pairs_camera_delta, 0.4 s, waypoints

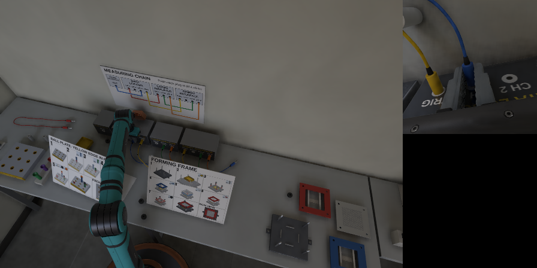R -411 37 1442, -1 56 83, -97 -21 13, 14. Base. Camera 1268, 1 -57 -82

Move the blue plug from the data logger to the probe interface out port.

position x=-3 y=+9 z=-7 rotation rx=-0.4 ry=-0.1 rz=+0.2 grip=-13 | base forward=+0 left=+0 turn_left=+0.0
